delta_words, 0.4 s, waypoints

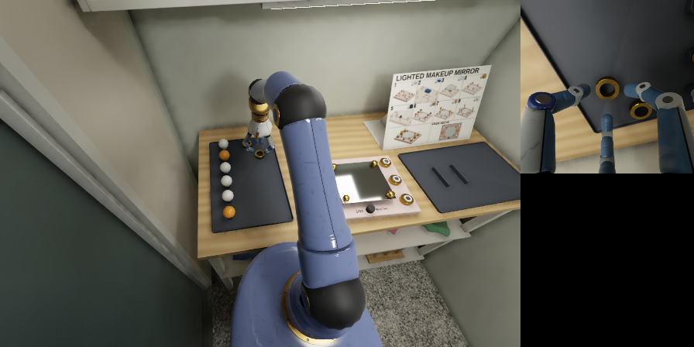R -1 650 618, 0 100 0, -75 0 66, 52, tips 0 -34 146, 30 17 147, -29 17 146. Base. Camera 706, 0 80 60, 100 0 0

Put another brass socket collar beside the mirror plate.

R down 31 away 1 open 1t500500500i500500500m500500500 B500500500
